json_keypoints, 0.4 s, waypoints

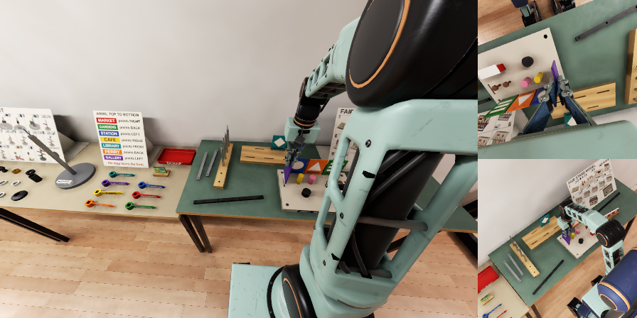R 448 -36 157, 0 1 -100, 5 100 1, 4. Base. Camera 1 140 618, 70 4 -72, 6 -100 0
{"arm": {"points": [447.4, -36.9, 276.9, 446.9, -47.9, 156.8, 448.1, -24.3, 157.0]}, "base": [0.0, 0.0, 0.000]}

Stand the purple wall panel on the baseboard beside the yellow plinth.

{"arm": {"points": [445.3, -36.1, 258.9, 445.3, -45.8, 138.9, 445.4, -25.8, 139.0]}, "base": [0.1, 0.0, 0.000]}
